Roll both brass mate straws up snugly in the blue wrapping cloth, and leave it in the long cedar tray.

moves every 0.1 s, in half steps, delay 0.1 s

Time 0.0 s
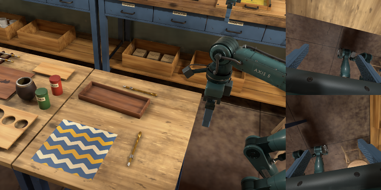C539 R617646594503600500532499595110e690597579 L558646409501600498536501593110e619600370

hold
R500496500 L500496500
R500486500e500486500 L500486500e500486500
R500470500e500470500 L500470500e500470500
R500456500e500458500 L500456500e500458500
R500448500e499454497 L500448500e501454503
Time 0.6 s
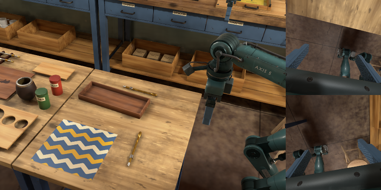C539 R617643594503600500532499595110e690594579 L558643409501600498536501593110e619597371

R500448500e499454497 L500448500e501454503
R500456500e500458500 L500454500e499456502
R500460500e500458500 L500460500e500458500
R500460500e500458500 L500460500e500458500
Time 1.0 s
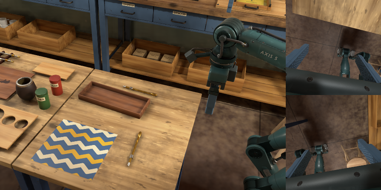C539 R617632594503600501532499595110e690585579 L558633409501600498536501593110e619588371

R500458500e500458500 L500460500e500458500
R500456500e500458500 L500456500e500458500
R500460500e500458500 L500460500e500458500
R500460500e500458500 L500460500e500458500
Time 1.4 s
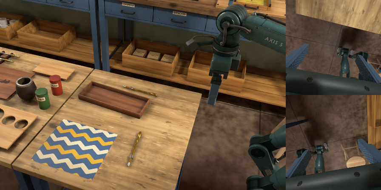C539 R617623594503600500532499595110e690576579 L558624409501600498536501593110e619579371

R500458500e500458500 L500458500e500458500
R500462500e501460503 L500462500e499460497
R500474500e502464504 L500474500e499464494
hold
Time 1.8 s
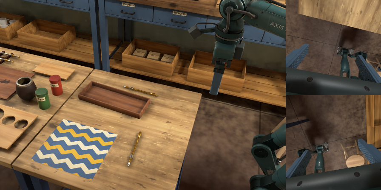C539 R617615594503600501532499595110e690567579 L558615409501600498536501593110e619570371

R500498500 L500498500
hold
hold
R500498500
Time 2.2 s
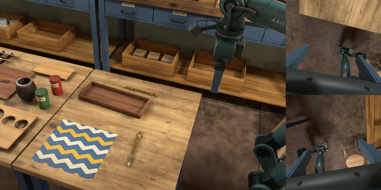C539 R617614594503600500532499595110e690565579 L558614409501600498536501593110e619568370

hold
B502502500
B505506500
B508511500
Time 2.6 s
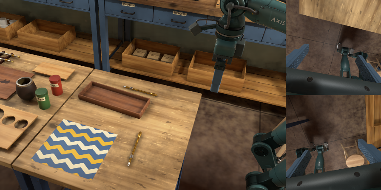C539 R617614594503600500532499595110e690565579 L558614409501600498536501593110e619568370

B512516500
B516521500
B519525500
B521528500
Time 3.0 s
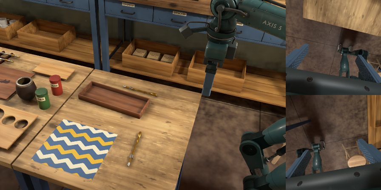C539 R609614589503600500532499595110e684565575 L550614404501600498536501593110e612568366

B523531501
B526533501
B527535500
B529537500
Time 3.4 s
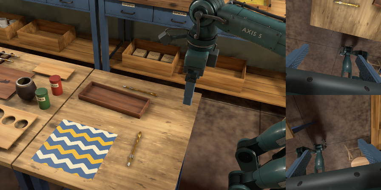C539 R595614579503600501532499595110e670565566 L536614394501600498536501593110e599568357

B529538500
B530539500
B529539500
B530539501
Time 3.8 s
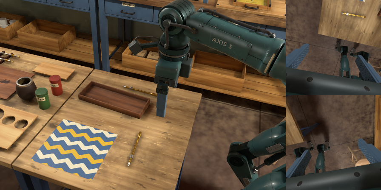C539 R578614568503600501532499595110e653565555 L519614383501600498536501593110e582568346

B529538501
B528536500
B525533500
B523530500
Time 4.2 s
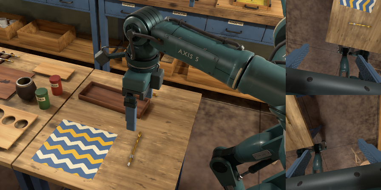C539 R561614557503600501532498595110e636565544 L503614372501600498536501593110e566568335

B521527500
B518524500
B515520501
B512516501
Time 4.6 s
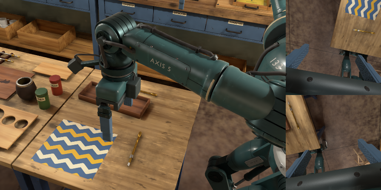C539 R550614550503600501532498595110e624565536 L491614364501600498535501593110e553568327

B509511500
B505506499
hold
hold
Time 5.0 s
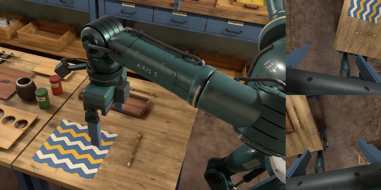C539 R545614547503600501532498595110e619565533 L487614362501600498535501593110e548568324

hold
hold
hold
R502500501
R506498506500502500500
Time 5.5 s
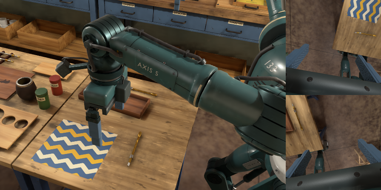C539 R546614547503600501532499595110e619565533 L487614362501600498535501593110e548568324

R514496511
R522494518501504503500
R530492524501506503500
R538490529499508502500
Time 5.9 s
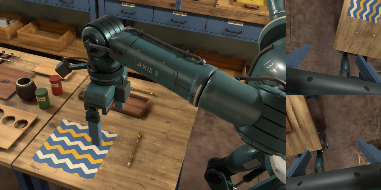C539 R548613549502600501533499594110e621565534 L487614362501600498535501593110e548568324

R546492532499510502500e541504507
R554494534498512503500e550506508
R560496536498512503500e555512511
R566502537496512502500e556520512
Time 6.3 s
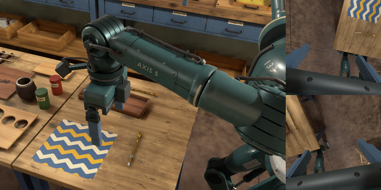C539 R557611556500600500540500592110e630566535 L487614362501600498535501593110e548568324

R567510536495512504500e560526514
R568516531492510505500e561532515
R568522527491508504500e559538516
R564532522489508502500
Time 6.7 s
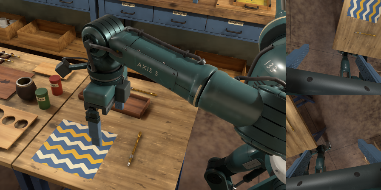C539 R571612563497600496547505588110e643572538 L487614362501600498536501593110e548568324

R557540515488506504500
R551548506485504505500
R539554499485500505500
R525558490483496504500e527572517
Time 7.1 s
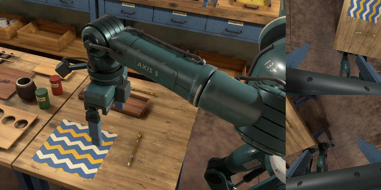C539 R583620567493599487551515585110e654583542 L487614362501600498535501593110e548568324

R509564482483492504500e514580519
R492572476483488504500e501588522
R473578471485486505500e482592524
R450586466486484503500
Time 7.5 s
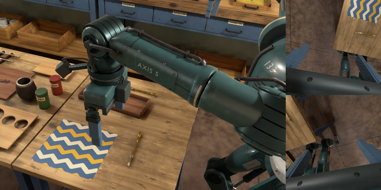C539 R586633564490596475545527585110e658600546 L487614362501600498536501593110e548568324

R430594461487484501500e441602522
R416596456491484499500e427592515
R404590453496482500500e412580508
R398584447498482499500e405572501
